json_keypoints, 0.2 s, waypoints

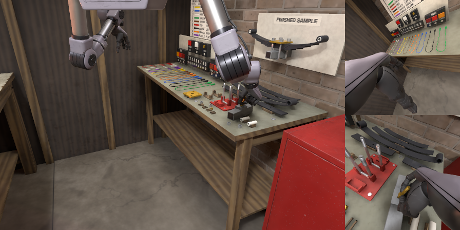R 354 -408 917, 3 40 -91, 74 -63 -25, 0, tips 15 35 108, 22 56 110, 5 45 63, -12 43 56, -28 41 50. L 439 298 1143, 0 0 -100, -100 0 0, 96, tips 15 12 123, 26 -105 124, 5 -106 125, -16 -106 122, -40 -102 103. Base. Camera -770 -445 1353, 86 31 -41, 34 -94 -1
{"right": {"points": [350.6, -456.5, 1026.6, 346.9, -401.8, 919.4, 361.7, -414.5, 914.3], "thumb": [15.2, 35.4, 108.0], "index": [21.7, 56.3, 109.9], "middle": [5.0, 44.7, 62.8], "ring": [-11.8, 43.0, 55.9], "little": [-27.8, 40.5, 50.3]}, "left": {"points": [439.5, 297.8, 1262.7, 381.5, 297.9, 1142.7, 497.5, 297.9, 1142.7], "thumb": [15.0, 12.0, 123.1], "index": [25.9, -105.4, 124.4], "middle": [5.0, -106.2, 125.3], "ring": [-16.1, -106.3, 121.7], "little": [-39.7, -102.0, 103.2]}, "base": [0.0, 0.0, 0.000]}

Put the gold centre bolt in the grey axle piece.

{"right": {"points": [351.9, -457.0, 1026.6, 348.4, -403.7, 918.6, 363.1, -416.4, 913.8], "thumb": [18.8, 54.1, 97.3], "index": [20.7, 37.3, 95.7], "middle": [5.0, 44.3, 63.5], "ring": [-11.7, 43.1, 55.9], "little": [-27.5, 40.2, 50.7]}, "left": {"points": [439.6, 297.7, 1262.4, 381.6, 297.7, 1142.5, 497.6, 297.7, 1142.4]}}
